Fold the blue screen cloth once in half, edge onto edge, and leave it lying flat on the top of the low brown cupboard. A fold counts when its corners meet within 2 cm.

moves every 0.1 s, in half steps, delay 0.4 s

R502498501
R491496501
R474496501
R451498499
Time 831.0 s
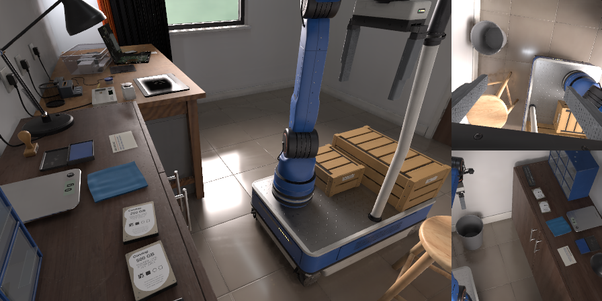C533 R581549390500600500461500592128

R428500498
R411500498500498500500
R400502498
R394504498
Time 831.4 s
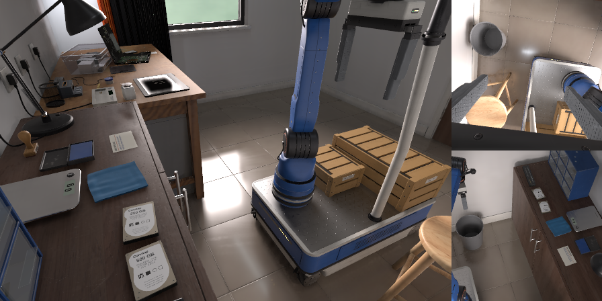C533 R577549390500600500460500592128

R392506497
R392508497500498504500
R392510497
R391510499499498502500
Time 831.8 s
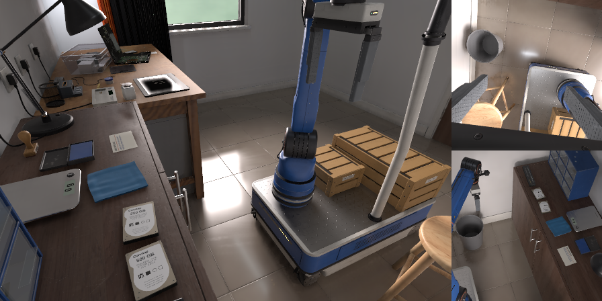C533 R558550390501600499460501591128

R391512499499498502460
R392514497501498503460
R394514496501498503460
R392516497501500503460
